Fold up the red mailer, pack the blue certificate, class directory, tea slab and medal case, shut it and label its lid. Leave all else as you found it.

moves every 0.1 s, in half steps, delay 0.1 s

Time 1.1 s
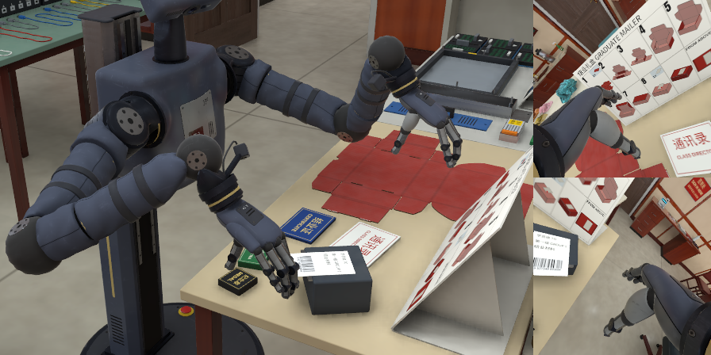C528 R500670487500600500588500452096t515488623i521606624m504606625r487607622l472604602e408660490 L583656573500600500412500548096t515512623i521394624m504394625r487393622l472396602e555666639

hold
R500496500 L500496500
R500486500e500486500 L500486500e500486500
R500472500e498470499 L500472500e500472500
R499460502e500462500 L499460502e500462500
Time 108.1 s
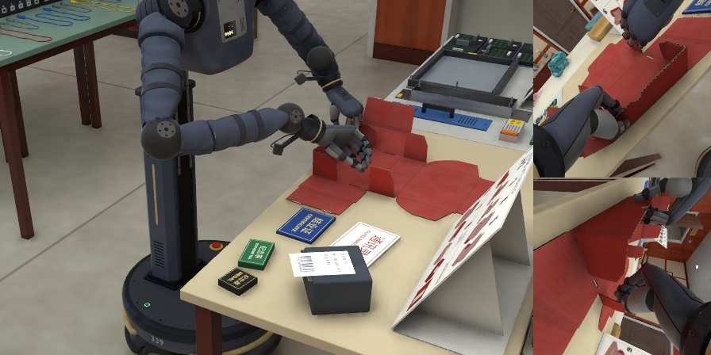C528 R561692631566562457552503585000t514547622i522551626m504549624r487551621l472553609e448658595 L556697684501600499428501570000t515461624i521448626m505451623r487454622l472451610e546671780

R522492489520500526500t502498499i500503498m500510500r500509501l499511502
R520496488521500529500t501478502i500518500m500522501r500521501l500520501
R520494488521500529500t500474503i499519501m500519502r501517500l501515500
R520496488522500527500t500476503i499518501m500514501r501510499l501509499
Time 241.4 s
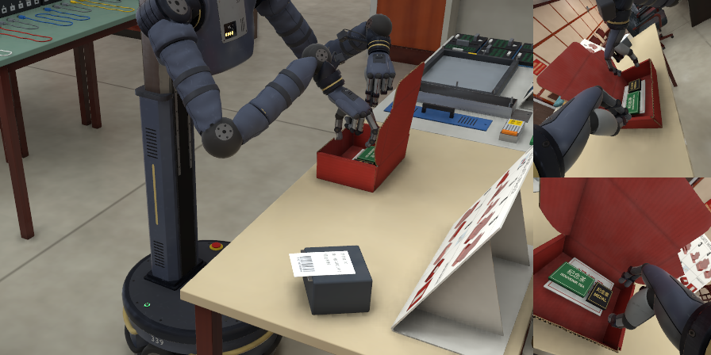C528 R558679647502600499587498451064t515506624i524586625m506586625r490541561l478540556e477666615 L575675696499598482507518598000t515453622i524451625m506453624r490457556l478458551e543672784

Rr500500502
Rr500500502
R499500497500498500500t500505500i500495500m500496500r500499503l500500501 L498500499
R488496485499488493500t500506500i500494500m500495500 L496502491503498499500
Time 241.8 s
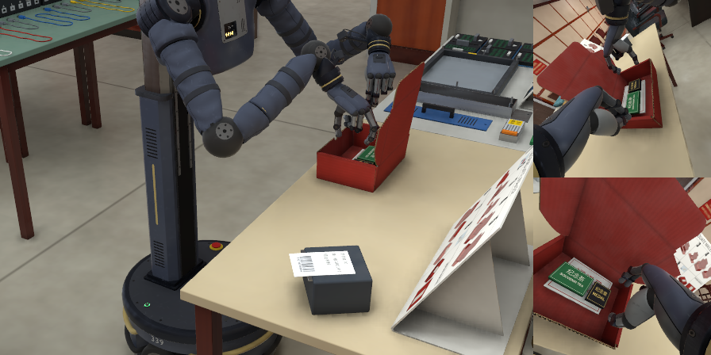C528 R558678647502600499588498452062t515508624i524585625m506585625r490541565l479539559e478666614 L575675696499598482507518598000t515453622i524451625m506453624r490457556l478458551e543672784

R477492467498476487500t500506500m500495500 L493502483503494499500
R470490459497470485500t500505500i500495500m500495500 L492502477502492501500e497508480
R470490459499470484500t500504500i500495500m500495500 L492502477502492501500e496508478
R471488460499470484500t500504500i500495500m500495500 L492504480504492500500
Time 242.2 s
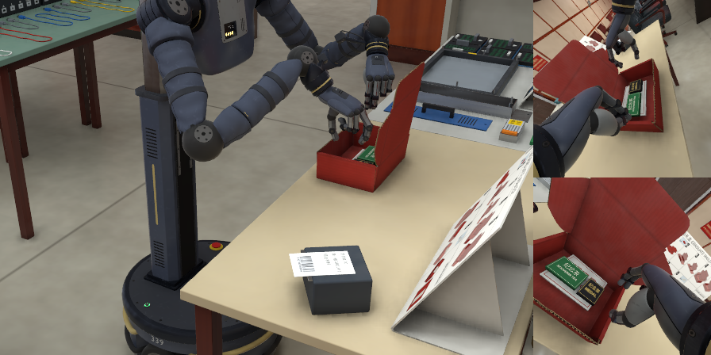C528 R553676640511599498594489468049t515514624i524578625m506579625r490540566l478539560e467665607 L574676693499599484503516599000t515453622i524451625m506453624r490457556l478458551e543673781

R473490461498470483500t500504500i500495500m500495500 L494504481504492500500
R471490460498470483500t500504500i500495500m500495500 L492502480503492499500
R471490460498470483500t500503500i500495500m500495500 L492502480503492499500
R471490460498470483500t500504500i500496500m500495500 L492502480503494499500
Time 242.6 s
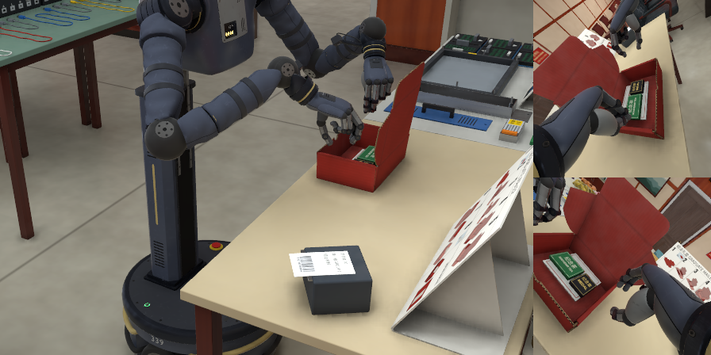C528 R548674632524597500597477490038t515519624i524572625m506573625r490540566l478539560e448659597 L573676688500599487497513599000t515453622i524451625m506453624r490457556l478458551e543674777

R471490460499470486500i500496500m500495500 L493502478503494499500
R471490460499470486500t500504500i500496500m500495500 L495504479503492499500
R476490460499468484500t500504500i500496500m500495500 L493504478502492501500
R492496464505470482500t500504500i500496500m500495500 L494508472502488501500
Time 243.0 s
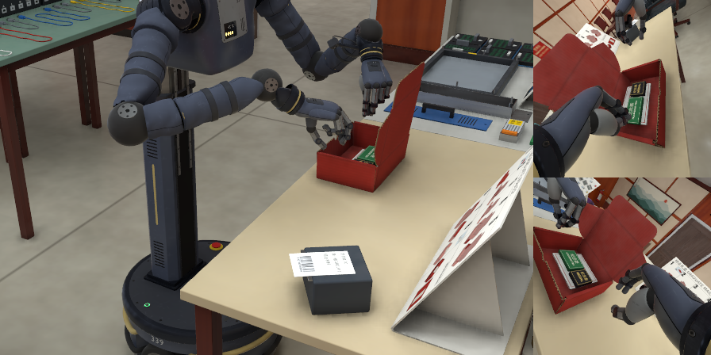C528 R541671622535593506592464516027t516524624i524566625m506566625r490540566l478539560e427644588 L571677683501599489491511599000t515453622i524451625m506453624r490457556l478458551e543676772

R510500469509472482500t499504500i500495500m500495500 L498514465504486500500
R519504469508474484500t499504500i500495500m500495500 L501518464504486500500
R520504467508474484500t500504500i500495500m500495500e508508502 L503518465502486501500
R519504469508474484500t500504500i500495500m500495500 L502520467502486501500
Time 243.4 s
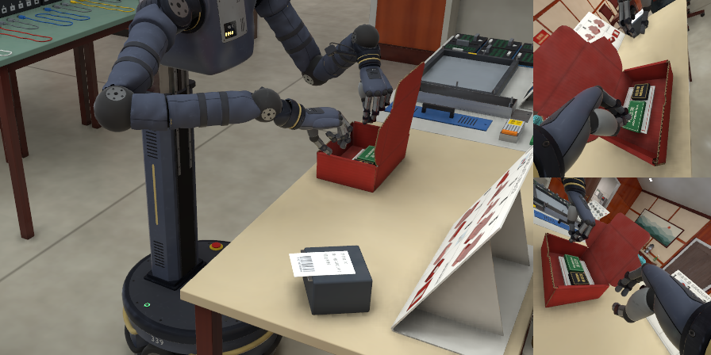C528 R544671616543589518584454529018t515528624i524561625m506560625r490540566l478539560e425638586 L571680677501600492482508598000t515453622i524451625m506453624r490457556l478458551e543677767

R518504474509472482500t500504500i500495500m500495500 L501522469503488499500
R519502472509470482500t500504500i500495500m500495500 L502526474501492498500
R519502472509470482500t500504500i500495500m500495500 L503526481500494500500
R522504471509472482500t500504500i499495500m500496500 L505526491
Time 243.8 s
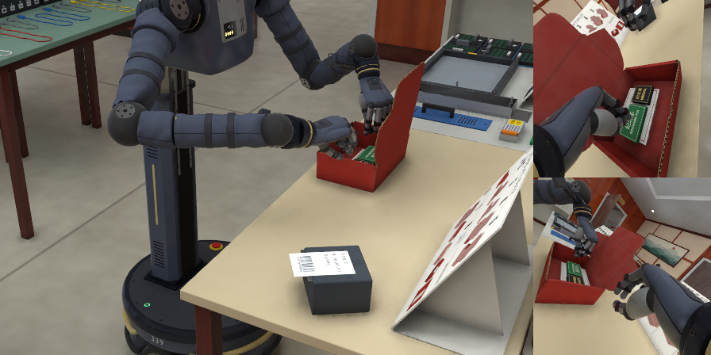C528 R548672609549580536567440543006t515533624i524554626m506553626r490540566l478539560e433650591 L571686670502600493473507596000t515453622i524451625m506453624r490457556l478458551e540679761

R527504471509472482500t500505500m500497500 L504526493
R536508474511472483500t500505500i500497500 L504528493
R549510476511474483500t500505500 L504528493
R558514481512478486500t500505500 L505526496
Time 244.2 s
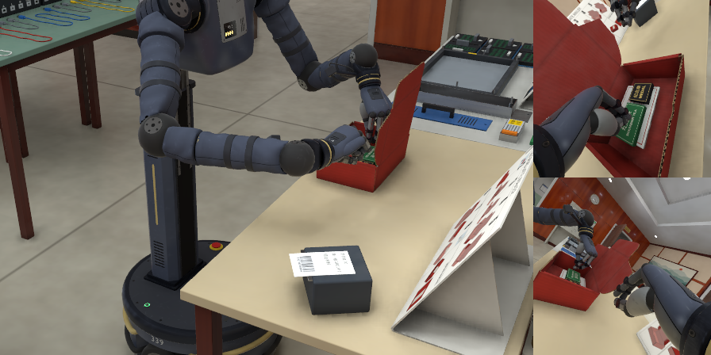C528 R556673604550569552548428550000t515539624i524551626m506550626r490540566l478539560e451657595 L572692668502600493473507596000t515453622i524451625m506453624r490457556l478458551e539680761

R561516487510482489500t500505500 L505520496
R561516492508486493500t500507497i499496498m500496498r500500499 L502516496
R543510496506492497500t501513495i498493497m499493496r500500498l501501498 L501512498
R519504499503496499500t503522490i496489495m498489494r500500497l501500497
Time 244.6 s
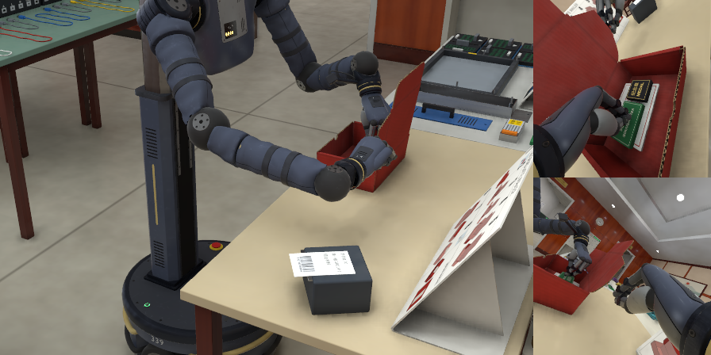C528 R568675603548562562538421549000t515542624i524550625m507550625r490540566l478539560e471654600 L573696668502600493473507596000t515453622i524451625m506453624r490457556l478458551e538680761

Rt505533482i495484492m498484490r500500497l501500497
Rt505532482i495484492r500500497l501500497
Rm501488492r500500497
Rt505527484r500500497l500500498
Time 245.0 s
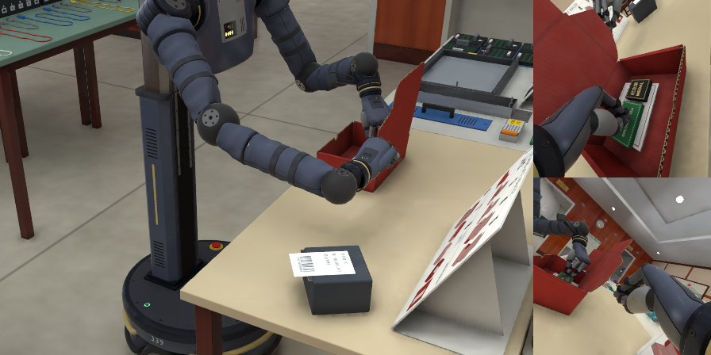C528 R569676602547561563537421549000t515547622i523550625m505546623r490540562l479539556e476652601 L573696668502600493473507596000t515453622i524451625m506453624r490457556l478458551e538680761

Rr500500497l500500498
Rl500500498 L499498502
Rr500501498l500501498
L499498502
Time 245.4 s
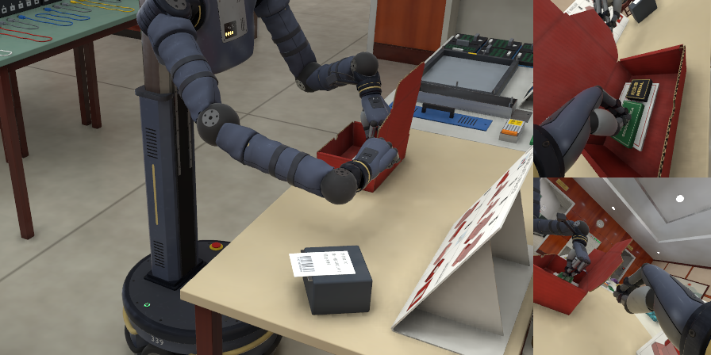C528 R569676602547562563537421549000t515547622i524550625m505546623r491540559l479539553e476652601 L573696668502600493473507596000t515453622i524451625m506453624r490457556l478458551e538680761

Rr499501498l500501499
Rr499501499l500501499
R501500503l500501499 L500502500
R502500513r500501499l500501499 L499508502
R508502524r500501499 L499514502
R509502530r500502499e485510503 L499518502
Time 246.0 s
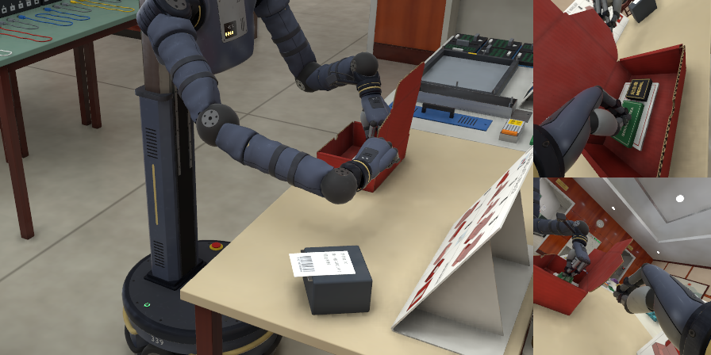C528 R569676604547562563537421549000t515547622i524550625m505546623r490542557l478541551e476653601 L573696668502600493473507596000t515453622i524451625m506453624r490457556l478458551e537680762

R509502530500502500500 L499524502
R510502528 L500532504
R508502527 L500538504
R492502523 L499540506
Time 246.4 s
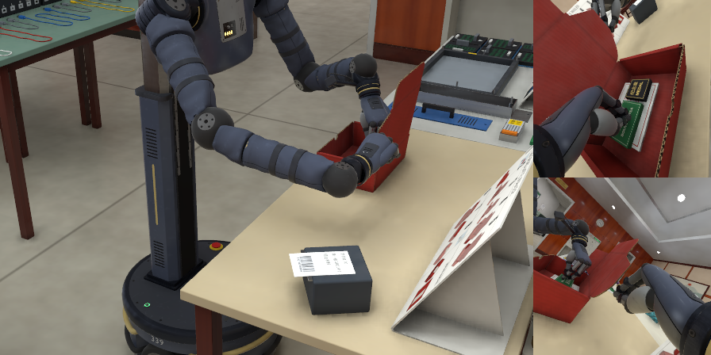C528 R571676610548562562538421549000t515547622i524550625m505546623r490543556l478542551e473656602 L573697668503600491473509596000t515453622i524453624m506453624r490457556l478458551e537681762

R476500519500502500500
R467498519500504500500
R466498521501506498500
R470496527503506499500
